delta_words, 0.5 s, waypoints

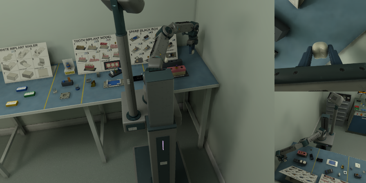R 378 946 1654, 1 100 0, 61 -1 79, 39. Base. Camera 1032, -6 63 77, 100 10 0

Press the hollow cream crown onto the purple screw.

R left 65 up 54 near 85 ccw 57 close 9 B500500500
